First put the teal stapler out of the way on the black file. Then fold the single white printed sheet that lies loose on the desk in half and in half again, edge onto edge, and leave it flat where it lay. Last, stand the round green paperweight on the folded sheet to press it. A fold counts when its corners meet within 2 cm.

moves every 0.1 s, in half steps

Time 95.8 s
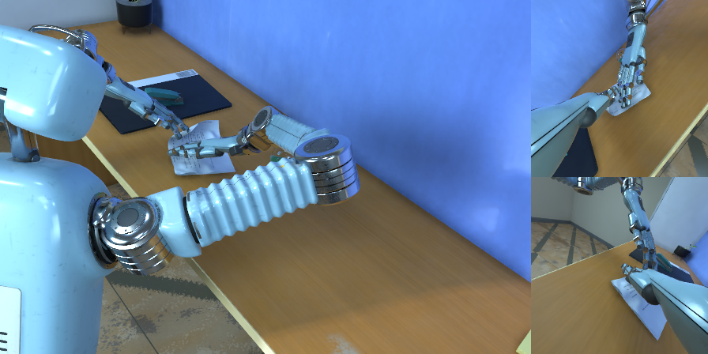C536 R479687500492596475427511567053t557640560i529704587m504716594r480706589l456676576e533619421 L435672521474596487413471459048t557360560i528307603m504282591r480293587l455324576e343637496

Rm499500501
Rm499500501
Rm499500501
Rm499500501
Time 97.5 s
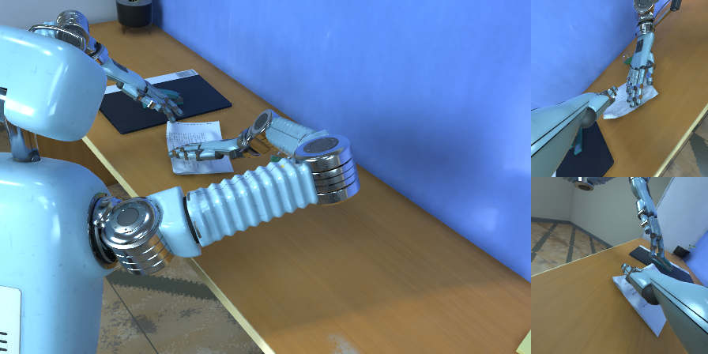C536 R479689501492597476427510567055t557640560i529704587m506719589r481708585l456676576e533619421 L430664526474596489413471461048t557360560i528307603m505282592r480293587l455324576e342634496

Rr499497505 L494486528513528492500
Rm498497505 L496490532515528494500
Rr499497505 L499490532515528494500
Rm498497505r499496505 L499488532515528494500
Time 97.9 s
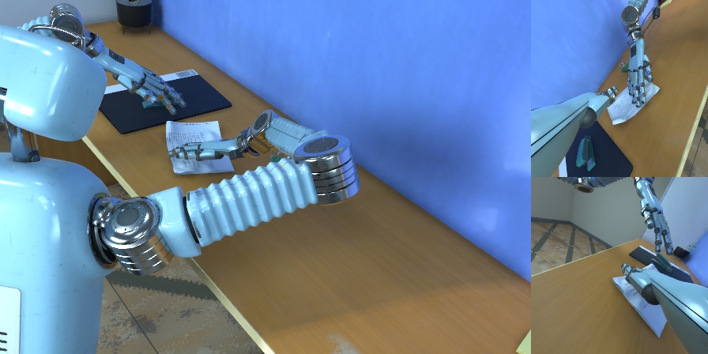C536 R479689501491597477427510567055t557640560i529704587m505718590r480707586l456676576e533619421 L429660533478597504405479478048t557360560i528307603m505282592r480293587l455324576e342636496

Rr499496506 L497490530512528494500
Rm498497505 L498490533512528494500
L498490533515528494500
Rm498498505r500497506 L499490532515528494500
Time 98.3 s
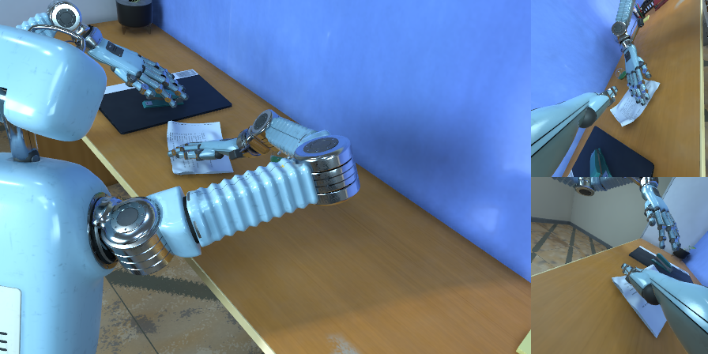C536 R478689501491597477427510567054t557640560i529704587m505718590r480706587l456676576e533619421 L429658542487597519401486500048t557360560i528307603m505282592r480293587l455324576e345638497

L496490532515528494500
Rm498497506 L496490532515528494500
L496490532515528494500
L499492532514526495500
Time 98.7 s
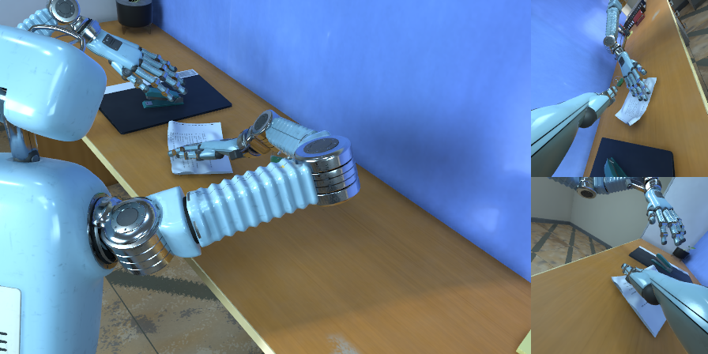C536 R479689501491597477427509567054t557640560i529704587m505718591r480706587l456676576e533619421 L429655549498595531403491521048t557360560i528307603m505282592r480293587l455324576e350639498

Rr500496506 L499494522510518497500
L501496508504508498500
hold
Rr499497505 L500500500
hold
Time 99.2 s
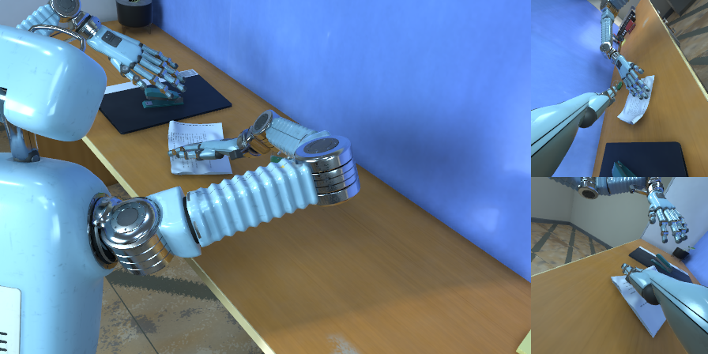C536 R479689501491597477427509567054t557640560i529704587m505718592r481706588l456676576e534619421 L430654552503594535405492529048t557360560i528307603m505282592r480293587l455324576e353638499

hold
Rm498496504 Lt501500501i500501501
Lt514509508i499506506m500503505r500501501
Lt525534530i498518515m501518520r502507510l502501503
Lt512564552i498525519m502541531r505519521l506506511
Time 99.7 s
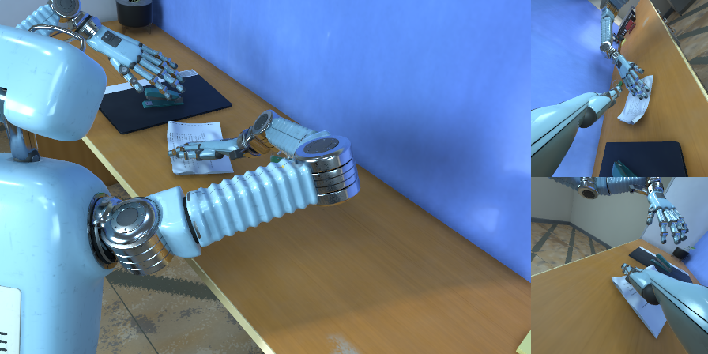C536 R479689501491597477427509567054t557640560i529704587m504717592r480706588l456676576e533619421 L429654552502594535405492529052t571370570i527315610m505288600r481296591l456324577e353638499

Rm499498505 Lt473587558i498528517m502553527r507540530l512513520
Lt439582538i499520510m501537514r506539522l513515520
Lt449553515m500517505r503527512l509510512
Rm499498504 Lt471523501m500508501r501511503l505506506
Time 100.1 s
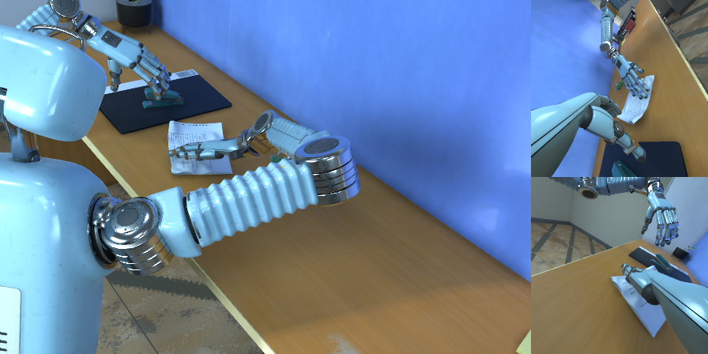C536 R479689501491597477427509567054t557640560i529704587m504718592r481706588l456676576e534619421 L429654552502594535405492529108t528466629i525344627m506339627r488340621l469340599e353638499

Lt489513497r500504501l503505504
Lt494508497
Lt496504498
Rr499497504
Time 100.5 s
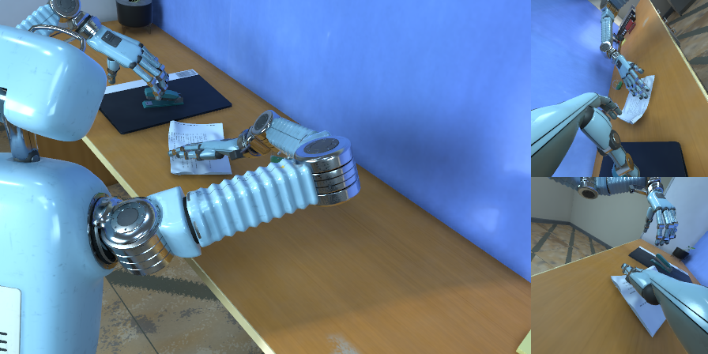C536 R479689501491597477427509567054t557640560i529704587m504718592r481706588l456676576e534619421 L429654552502594535405492529108t517475627i525344627m506344627r488344622l472345603e353638499

hold
L510506500499504494500t500494501i500512500m500512500r500512500l501513504
L527514500496508485500t500491502i500513500l501516503
Rm500497504 L540522500493512475500t500489500i500512500m500512500r500512500l500514502
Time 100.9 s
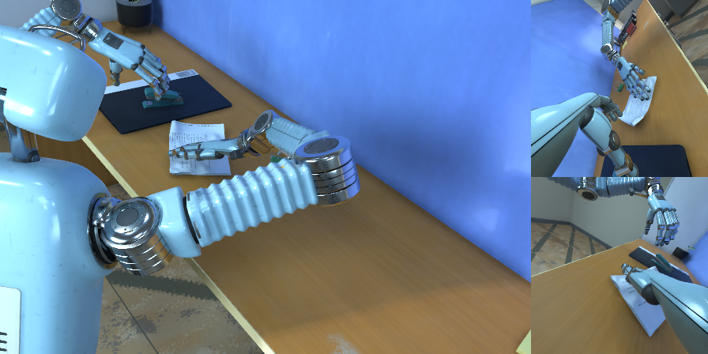C536 R479689501491597477427509567054t557640560i529704587m504718592r481706588l456676576e533619421 L432656552509594533405497532100t516471628i525354627m506354627r488353622l473357607e354641499

Rr498498504 L544524501493514472500t500488500i500512500m500512500r500512500l499511499
L546524502493516472500t500490499i500512500m500512500r500513500l500512500
L547524500493516472500t500492499i500512500m500512500r500512500l500511500
L543528499493512475500t500494499i500512500m500512500r500513500l500512500
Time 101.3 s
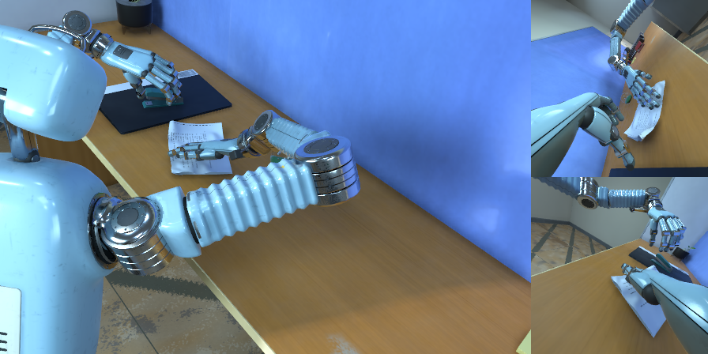C536 R479689501491597477427509567054t557640560i529704587m504718591r481706588l456676576e534619421 L444661552532591526411519542073t516459628i525369627m506368627r488368622l473372606e363649500

L537532497495510479500t500491500i500512500m500512500r500512500l500505500
Rm500498504 L530536497497506488500t500489500i500512500m500512500r500512500l500505500e523520499
L525538496t500488500i500505500m500505500r500505500l500503500e511516498
L518538496t500488499i500504500m500505500r500504500
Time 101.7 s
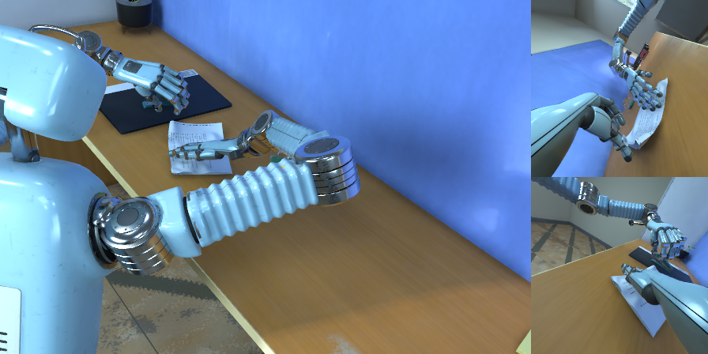C536 R479689501491597477427509567054t557640560i529704587m504718591r481706587l456676576e533619421 L451668551542588521416529546048t516447628i525383627m506382627r488382622l472380606e368654500

Rr498497505 L512536497500500500500t500499500m500501500
L508532499t500493500i499508499m500505499
L506526499t500497500i500502500m500501500
L503524500t500488499i499505500m500503500
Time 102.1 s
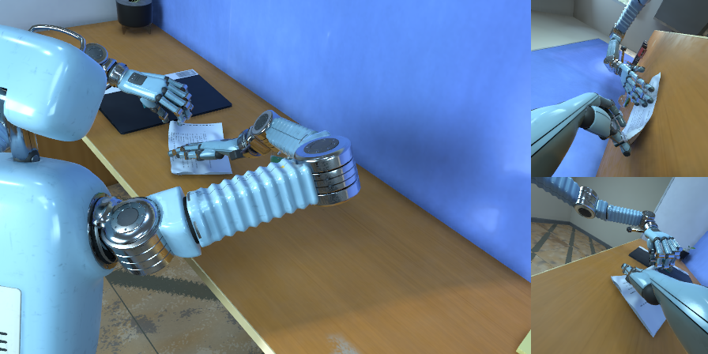C536 R479689501491597477427509567054t557640560i529704587m504718591r481706588l456676576e534619421 L453676550542588521416529546036t516439628i524388627m506386627r488384622l472381606e369658499

L501524498t500498499i500496500m500499500
L501518498i500497500m500499500
L501508498
hold
